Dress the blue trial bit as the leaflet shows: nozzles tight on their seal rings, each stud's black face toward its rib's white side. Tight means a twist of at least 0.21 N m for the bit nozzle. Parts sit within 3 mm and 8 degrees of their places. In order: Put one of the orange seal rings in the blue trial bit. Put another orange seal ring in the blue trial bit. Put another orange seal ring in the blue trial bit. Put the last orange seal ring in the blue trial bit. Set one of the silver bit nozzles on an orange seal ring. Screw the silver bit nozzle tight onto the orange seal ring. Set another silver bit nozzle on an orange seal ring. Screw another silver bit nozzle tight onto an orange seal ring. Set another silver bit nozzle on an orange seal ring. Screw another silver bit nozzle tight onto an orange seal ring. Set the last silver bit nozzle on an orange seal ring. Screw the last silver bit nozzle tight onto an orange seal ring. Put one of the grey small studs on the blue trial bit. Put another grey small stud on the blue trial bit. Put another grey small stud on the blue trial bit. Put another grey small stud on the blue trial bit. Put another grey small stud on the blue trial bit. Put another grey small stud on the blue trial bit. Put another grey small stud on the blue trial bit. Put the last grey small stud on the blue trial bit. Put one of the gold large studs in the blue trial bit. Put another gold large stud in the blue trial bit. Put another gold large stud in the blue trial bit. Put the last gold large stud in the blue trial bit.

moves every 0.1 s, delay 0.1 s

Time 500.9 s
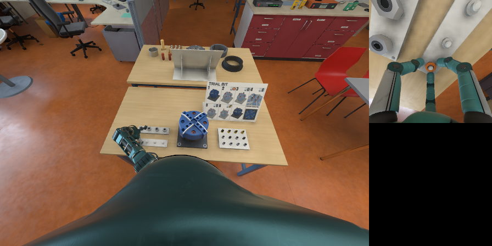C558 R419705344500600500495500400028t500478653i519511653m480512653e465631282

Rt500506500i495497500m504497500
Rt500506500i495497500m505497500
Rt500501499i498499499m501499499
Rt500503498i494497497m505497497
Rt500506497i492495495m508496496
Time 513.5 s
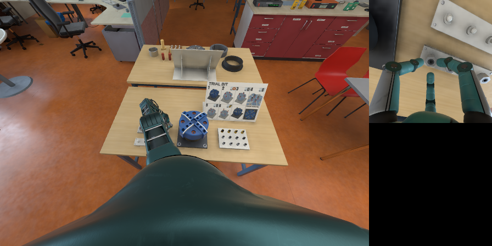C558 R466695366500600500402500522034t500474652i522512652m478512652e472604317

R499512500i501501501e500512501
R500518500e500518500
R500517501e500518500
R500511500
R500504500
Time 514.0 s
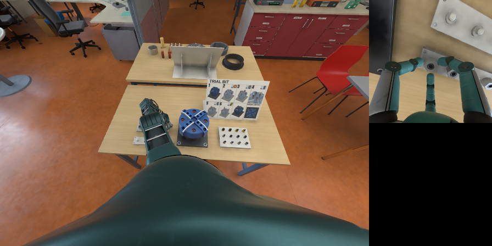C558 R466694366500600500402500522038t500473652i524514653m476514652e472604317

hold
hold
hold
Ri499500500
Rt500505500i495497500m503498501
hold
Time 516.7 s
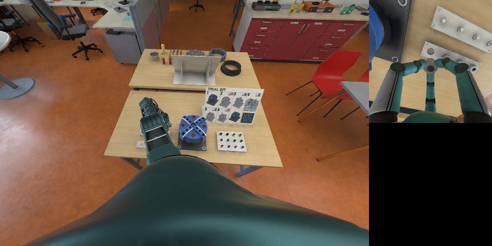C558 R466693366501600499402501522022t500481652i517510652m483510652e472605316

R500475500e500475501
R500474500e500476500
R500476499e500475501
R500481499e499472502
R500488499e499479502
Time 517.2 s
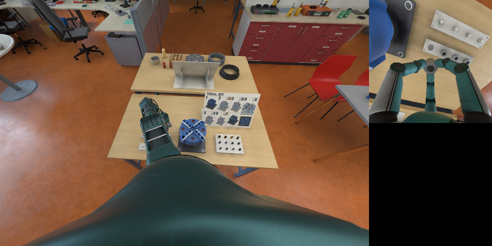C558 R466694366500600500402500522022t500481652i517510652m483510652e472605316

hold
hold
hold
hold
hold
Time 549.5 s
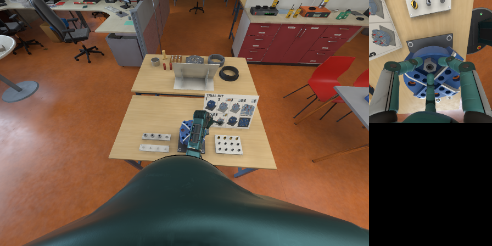C558 R536689358500600500437500423040t500472652i524514652m475514653e509640281

R500503500500484500500
R501504500500488500500
R500504500500492501500
R499502500500495501500
R500501500
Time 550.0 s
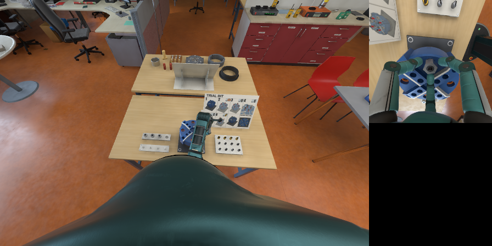C558 R536690358500600500453499412040t500472652i524514652m475514653e510641280

R500501500
hold
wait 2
Rt500505500i496498500m505497499
hold
Rt500505500i496498500m505497500
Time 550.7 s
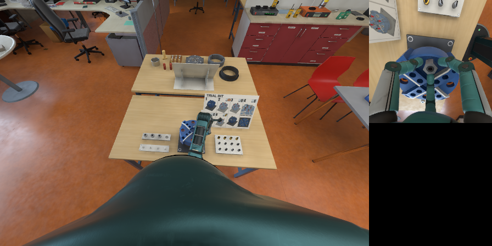C558 R536691358500600500454499411033t500475652i522513652m479512652e510641279

Rt500505500i496498500m504498500
Rt500504500i496498500m504498500
Rt500499500i496498500m502499500
Rt500499500i496498500m500500499
Rt500506498i495497497m507496497
Rt500511496i489494494m513493494
Ri489494494
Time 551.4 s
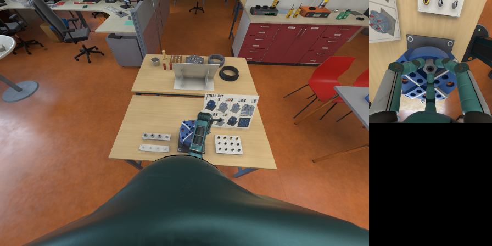C558 R536691358500600500454499411024t500480652i517510652m482510652e510641279

Rt500511495i487493493m514492493
R500499500500501500500
R500499500501505500500
R500499500501510500500i488493494
R500499500500515500500
R500499500500518500500
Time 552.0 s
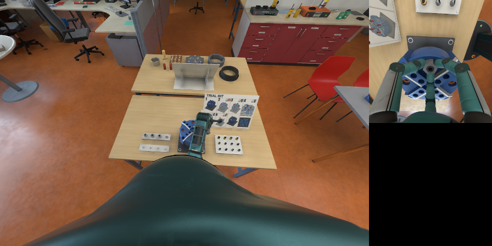C558 R536691358499600500443500418023t500480652i517510652m482510652e510640280

R500499500500519499500
R500499500500519499500
R500499500500519500500
R500499500500518500500
R500499500499518500500
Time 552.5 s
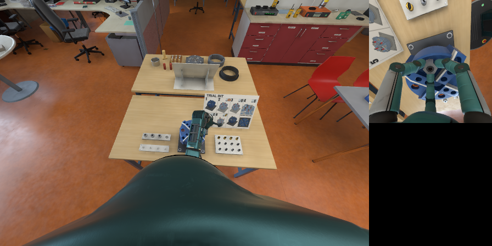C558 R536691358500600501419500441023t500480652i517510652m482510652e508639283

R500499500499519500500
R500499500500519500500m514493493
R500499500500519500500m514493493
R500499500500519500500m514493493
R501499500500519500500i488494494m514493493
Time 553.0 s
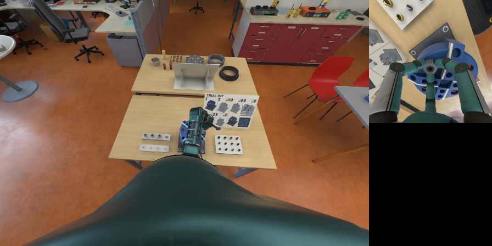C558 R536691358500600500405500468023t500480652i517510652m482510652e508638286

R501499500500518500500i488494494m514493493
R501499500499518500500t500511495i487493493m516493492
R501499500499519500500t500513494i485492492m517492491
R501499500500519500500t500514494i483491491m519491490
R501499500500519500500t500515493i482491490m520490489
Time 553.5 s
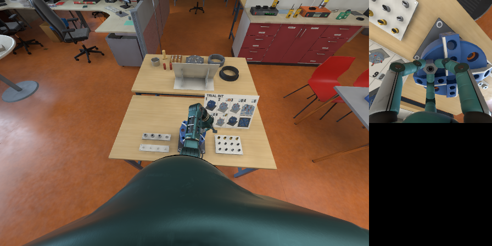C558 R536691358500600500400500504023t500480652i517510652m482510652e508634293

R501499500500519500500i482491490m520490489
R501499501500519500500i482491490m520490489
R501499500500519500500i482491490m520491489
R501499500500518500500i482491490m520491489
R501499500499518500500i482491490m520491489
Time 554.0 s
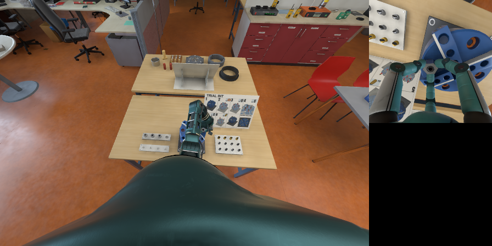C558 R536691358500600501407500537023t500481652i517510652m483510652e509630299

R501499500499519500500i482491490m520491489
R501499500500518500500i482491490m520491489
R500499500500515500500i482491490m520491489
R500499500500511500500i482491490m521491489
R500499500500508501500i482491490m521491489
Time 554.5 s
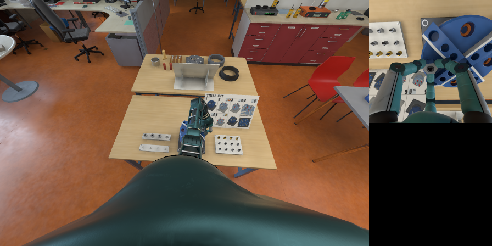C558 R536691358501600500421500561023t500480652i517510652m483510652e511626304

Rt500510496i487494494m516494493
R500499500500502500500i488495494m515495493
Ri487495494m515495493
Ri487495494m516495493
R501500500i487495494m516495493
Ri487495494m516495493
Ri487495494m516495493
Rt500513494i484493492m519494491
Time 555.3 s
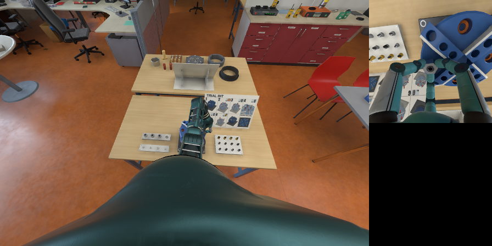C558 R536691358500600500423500564023t500480652i517510652m482510652e511625305

Rt500511495i486494494m517495492
Rt500513494i485493492m519494491
Rt500514493i483492491m520493489
Rt500515493i482492490m521492489
R500499500t500509496i489495495m513495494
R500498500t500501499i498499499m502499499
R500496500500499500500t500499500i501500500m499500500
R500494500500496500500t500499500i501501500m499501500
R500493500500492500500t500498500i501501500m499501500
R500496499500486500500t500498500i502501500m498501500
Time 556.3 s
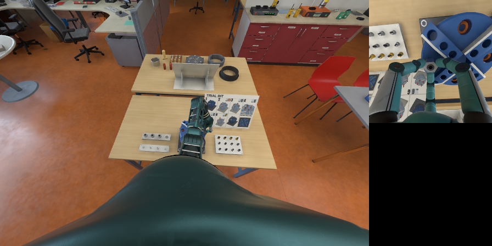C558 R536689358500600500420500560027t500478652i519511652m481511652e511626304

R500499499500482500500t500495500i505503500m496502500
R500501499500480500500t500495500m496502500
R500500500500480500500m497502500
R500500500500480500500
R500500500500479500500
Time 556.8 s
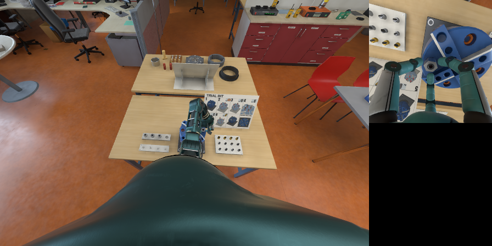C558 R536688358500600500406500533038t500473652i524514652m477513652e509630299

R500500499500479500500
R500500499500480500500
R500500500500480500500
R500501500500480500500
R500500500501480500500
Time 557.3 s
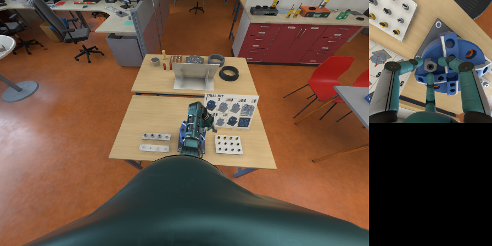C558 R536688358500600499400500493039t500472652i524514652m476514652e508635292

R500500499501480500500
R500500500500480500500
R500500500500480500500
R499500500500480500500
R499501499501480500500
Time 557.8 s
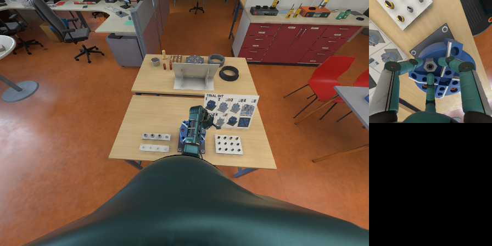C558 R536689358500600499409500459039t500472652i524514652m476514652e508638286

R500502500501482500500
R501503500500484500500
R501503501500489500500
R500504501500493500500
R500504500
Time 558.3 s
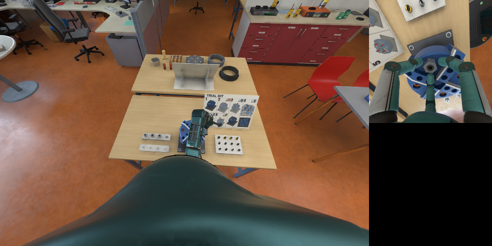C558 R536690358500600500422500438039t500472652i524514652m476514652e508639283

R500502499500498500500
hold
hold
hold
Rt500504500i496498500m503498500
Rm504498500
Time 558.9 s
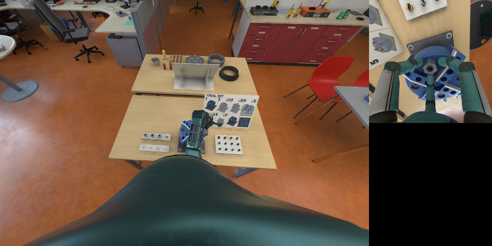C558 R536690358500600500423500436038t500472652i524514652m476514652e509640282

Rt500504500i496497500m504498500
Rt500504500i496497500m504498500
Rt500504500i496497500m504498500
R500500500t500504500i495497500m499500500
Rt500501500i499499500m501499500
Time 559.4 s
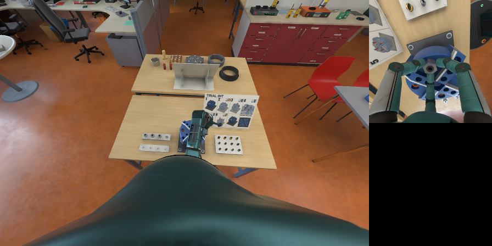C558 R536690358500600500423500436027t500478652i518511653m480511653e509640282

Rt500505497i493496496m508495496
Rt500510496i487493493m515491493
Rt500511495i487492492
Rt500510496i487493493
R500500500500501500500
R500500500500505500500
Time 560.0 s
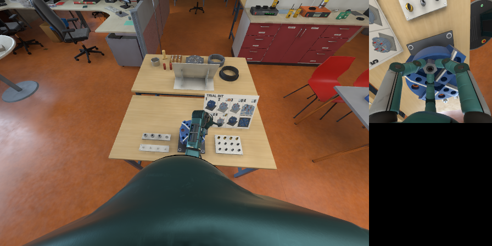C558 R536691358500600500423500436024t500480652i516510652m482511652e509640282

R499500500500509500500
R499500500500514500500
R499500500500517500500
R499500500500519500500
R499499500500519500500
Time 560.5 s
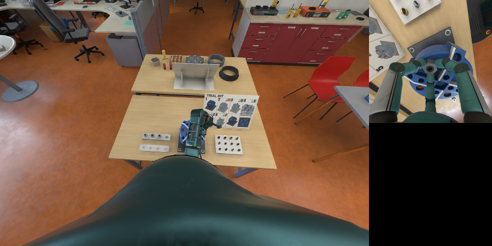C558 R536691358500600500413500452024t500480652i516509652m482511652e508639284

R499500500500519500500
R500500500500519500500i488493494
R500500500500519500500t500511495i487493493m514491493
R500500500499519500500t500510496i488493494m513492494
R500500501499519500500
